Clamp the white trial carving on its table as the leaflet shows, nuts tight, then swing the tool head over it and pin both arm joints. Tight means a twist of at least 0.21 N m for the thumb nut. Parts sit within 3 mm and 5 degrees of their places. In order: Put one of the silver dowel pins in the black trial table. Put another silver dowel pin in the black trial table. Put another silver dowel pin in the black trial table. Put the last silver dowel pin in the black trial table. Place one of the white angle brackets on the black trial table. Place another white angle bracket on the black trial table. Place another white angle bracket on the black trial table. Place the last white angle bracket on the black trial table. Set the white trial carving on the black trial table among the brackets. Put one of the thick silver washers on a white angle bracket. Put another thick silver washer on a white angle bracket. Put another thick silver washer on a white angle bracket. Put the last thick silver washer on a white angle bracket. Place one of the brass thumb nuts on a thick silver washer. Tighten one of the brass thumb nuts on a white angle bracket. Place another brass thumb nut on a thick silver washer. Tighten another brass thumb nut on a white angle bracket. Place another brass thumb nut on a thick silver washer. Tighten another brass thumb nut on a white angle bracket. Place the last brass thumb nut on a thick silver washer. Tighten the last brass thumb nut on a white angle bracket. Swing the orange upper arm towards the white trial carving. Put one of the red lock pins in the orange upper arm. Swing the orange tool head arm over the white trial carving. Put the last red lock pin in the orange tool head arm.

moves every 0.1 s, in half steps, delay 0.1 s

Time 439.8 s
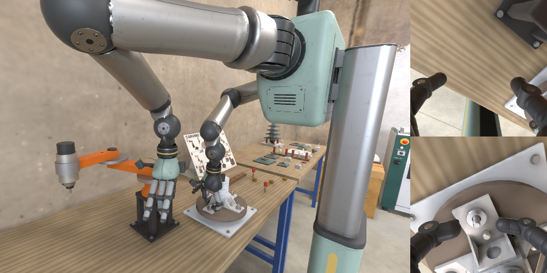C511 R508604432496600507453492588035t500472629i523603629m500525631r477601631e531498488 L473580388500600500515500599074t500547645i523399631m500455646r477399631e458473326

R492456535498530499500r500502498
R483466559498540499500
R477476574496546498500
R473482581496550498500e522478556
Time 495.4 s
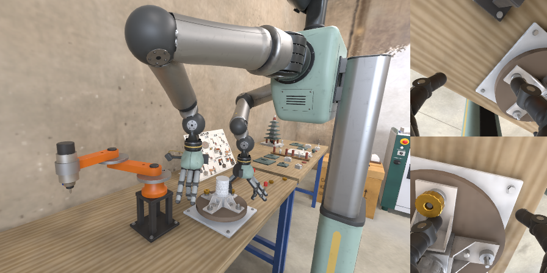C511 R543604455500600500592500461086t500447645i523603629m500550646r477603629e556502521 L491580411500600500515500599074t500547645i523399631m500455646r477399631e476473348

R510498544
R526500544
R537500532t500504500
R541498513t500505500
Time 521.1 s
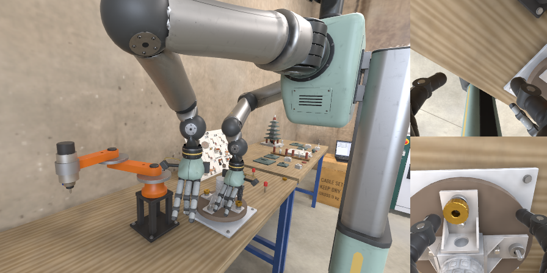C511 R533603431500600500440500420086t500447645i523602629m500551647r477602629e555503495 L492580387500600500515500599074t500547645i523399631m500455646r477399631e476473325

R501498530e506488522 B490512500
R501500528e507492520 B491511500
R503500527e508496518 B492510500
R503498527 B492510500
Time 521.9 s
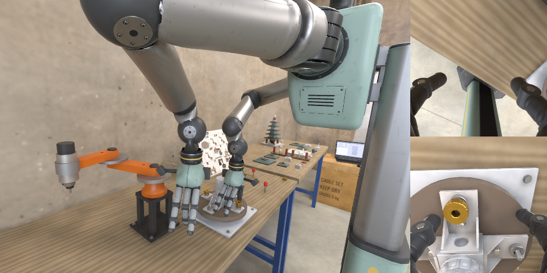C511 R533603431500600500440500420086t500447645i523602629m500551647r477602629e558500492 L492580376500600501515500599074t500547645i523399631m500455646r477399631e476473314

R502500513 B496504501
R501500510 B497503500
hold
R504498502
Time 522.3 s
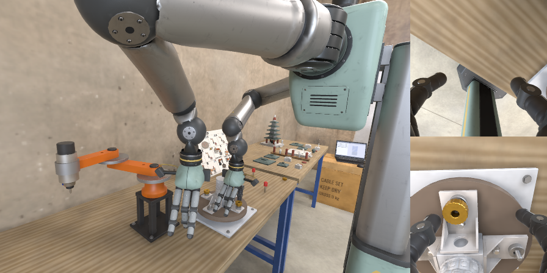C511 R533603431500600500440500420086t500447645i523602629m500551647r477602629e559499492 L491580375500600500515500599074t500547645i523399631m500455646r477399631e476473312

hold
hold
hold
hold
R502500501
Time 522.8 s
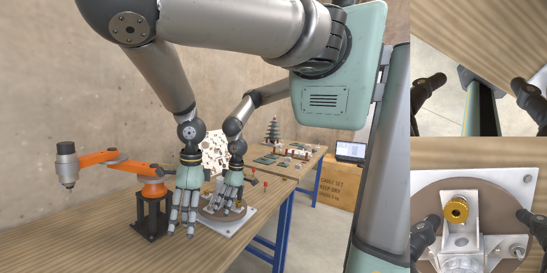C511 R533603431500600500440500420086t500447645i523602629m500551647r477602629e559499492 L491580375500600500515500599074t500547645i523399631m500455646r477399631e476473312

R501500498502500501500
R507500488
R513500473
R518500464
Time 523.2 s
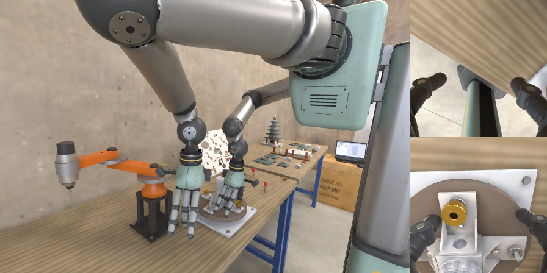C511 R533603428500600500440500420086t500447645i523602629m500551647r477602629e558500489 L491580375500600500515500599074t500547645i523399631m500455646r477399631e476473312

R517498461
R507498463t500502500
R494498465t500504501
R480498475t500505501
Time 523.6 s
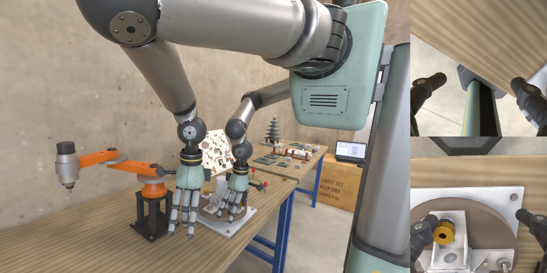C511 R535604421500600500440501420090t500443644i523602629m500551647r477602629e555502484 L492580375500600500515500599074t500547645i523399631m500455646r477399631e476473312

R468496487t500506501
R461496508t500507501
R459498528t500505500
R471500544
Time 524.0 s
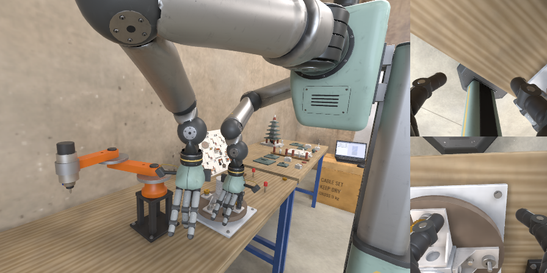C511 R528603420500600500439500420080t500453646i523602629m500551647r477602629e554502481 L492580374500600501515499599074t500547645i523399631m500455646r477399631e476473312

R489500544t500497499
R510500540t500495500
R527500526t500493500e510494524
R541500509t500492500
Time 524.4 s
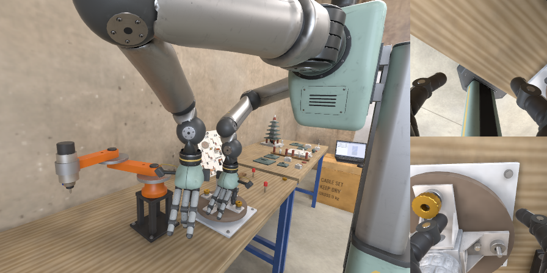C511 R527603427500600500440500420080t500453645i523602629m500551647r477602629e556500487 L491580375500600500515500599074t500547645i523399631m500455646r477399631e476473312

R546500491t500491499
R545500472t500493499
R532498463
R512498461t500502500
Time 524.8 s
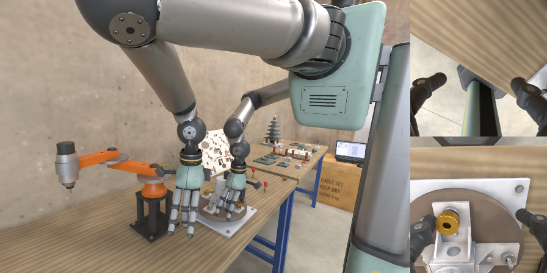C511 R536603423500600500441500419091t500442644i523602629m500551647r477602629e557502487 L492579375500600500515500599074t500547645i523399631m500455646r477399631e476473312

R493500467t500504500
R478500481t500504501
R469498494t500504501
R463498509t500505501
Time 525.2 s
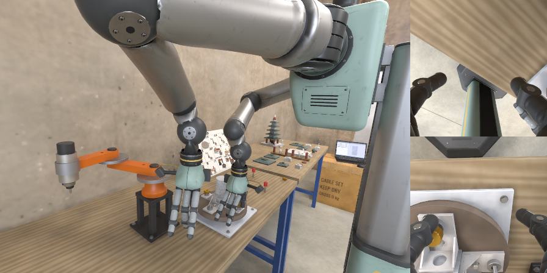C511 R532604418501600500440500420089t500444645i523602629m500551647r477602629e554503481 L492580375500600501515500599074t500547645i523399631m500455646r477399631e476473312

R459498530
R470500543
R490502543
R511502538500498500500t500496500e509490525
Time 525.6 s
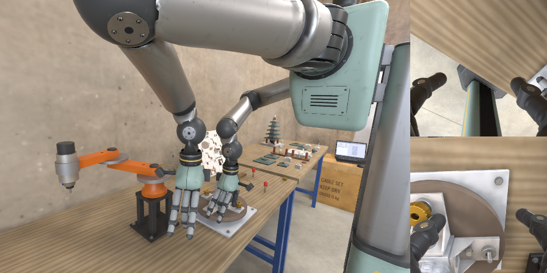C511 R525604425500600500440501420082t500451645i523602629m500551647r477602629e555501484 L491580375500600500515500599074t500547645i523399631m500455646r477399631e476473313

R528500527t500495500
R540496511t500495499
R547496494t500495499
R543498476
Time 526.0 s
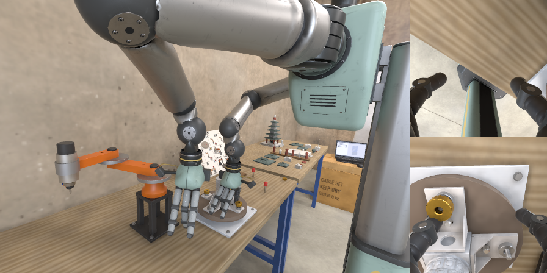C511 R533604427500600500441500420089t500444644i523602629m500551647r477602629e557500488 L491580375500600500515500599074t500547645i523399631m500455646r477399631e476473312

R529498464
R512498461t500503500
R497500464
R479500477t500505501
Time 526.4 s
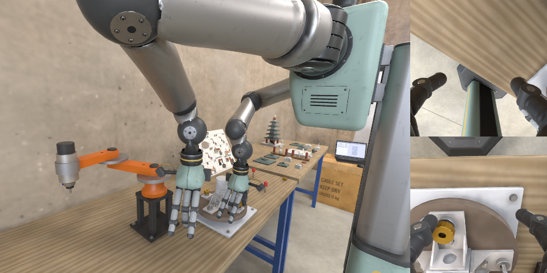C511 R534604419501600500440501420090t500444644i523602629m500551647r477602629e555503483 L492580375500600501515500599074t500547645i523399631m500455646r477399631e476473312

R467498489t500505501
R461498508t500505501
R459500528t500505501
R472500542
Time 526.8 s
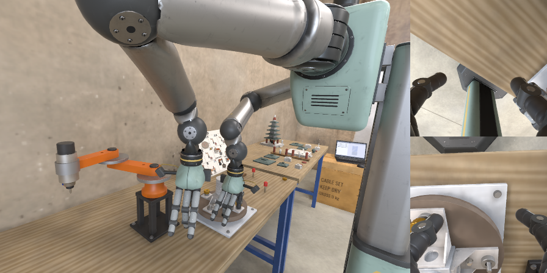C511 R526604421501600500440501420081t500452645i523602629m500551647r477602629e554502481 L491580374500600501515500599074t500547645i523399631m500455646r477399631e476473312

R491500545t500497500
R510500540e510488528
R528498527t500495499
R539496508t500496499
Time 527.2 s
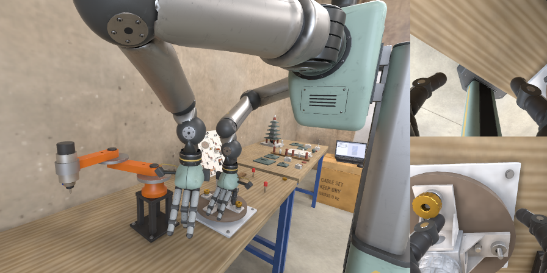C511 R528604428500600500440500420083t500450645i523602629m500551647r477602629e556500487 L491580375500600500515500599074t500547645i523399631m500455646r477399631e476473312

R542498494t500495499
R532498488
hold
hold
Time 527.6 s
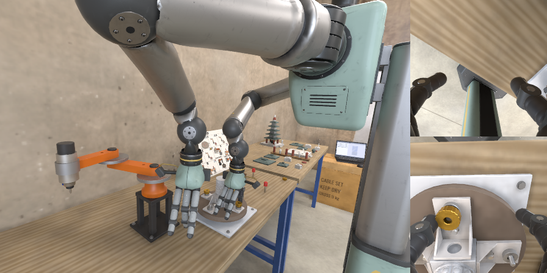C511 R533604427500600501441500420089t500444644i523602629m500551647r477602629e557501488 L492580375500600500515500599074t500547645i523399631m500455646r477399631e476473312

hold
Rt500503501
R508498490t500504501
R518498476
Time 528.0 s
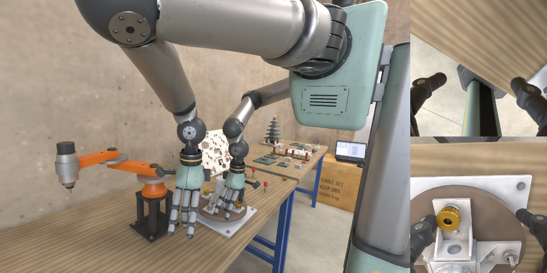C511 R533604427500600501440501420089t500444645i523602629m500551647r477602629e557501488 L491580375500600500515500599074t500547645i523399631m500455646r477399631e476473312

R516498463t500505501
R504498459t500506501
R486498467t500507501
R472498480
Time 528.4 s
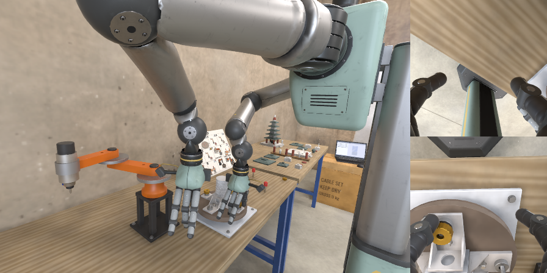C511 R534604419501600500440501420088t500445645i523602629m500551647r477602629e555503483 L492580375500600500515500599074t500547645i523399631m500455646r477399631e476473312

R464498499t500507500
R460498519
R467500534
R481500542t500498500
